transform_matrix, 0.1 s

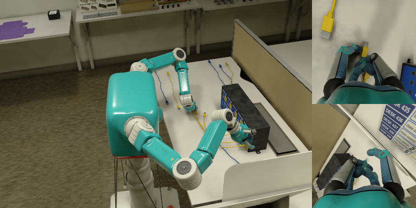R 531 -336 1024, 64 0 -77, -77 0 -64, 0, tips 0 17 97, 19 0 123, 0 -16 71, -18 0 123. L 382 367 726, 24 60 -76, 28 71 65, 0, tips 0 -18 96, 18 0 123, 0 16 69, -19 0 123. Base. Camera 94 -1360 2014, 2 82 -58, 99 -8 -7
right matrix: -0.002 -0.766 0.642 0.531 -1.000 -0.001 -0.004 -0.336 0.004 -0.642 -0.766 1.024; gripper: 0.000; thumb: 0.000 0.017 0.097; index: 0.019 0.000 0.123; middle: 0.000 -0.016 0.071; ring: -0.018 0.000 0.123
left matrix: -0.928 0.284 0.241 0.382 0.372 0.709 0.598 0.367 -0.001 0.645 -0.764 0.726; gripper: 0.000; thumb: 0.000 -0.018 0.096; index: 0.018 0.000 0.123; middle: 0.000 0.016 0.069; ring: -0.019 0.000 0.123
base: 0.000 0.000 0.000

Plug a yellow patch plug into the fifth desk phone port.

right matrix: -0.002 -0.766 0.643 0.531 -1.000 -0.001 -0.004 -0.336 0.004 -0.643 -0.766 1.024; thumb: 0.000 0.024 0.085; index: 0.018 0.000 0.123; middle: 0.000 -0.017 0.077
left matrix: -0.928 0.284 0.242 0.382 0.373 0.709 0.598 0.366 -0.002 0.645 -0.764 0.723; thumb: 0.000 -0.023 0.085; middle: 0.000 0.016 0.076
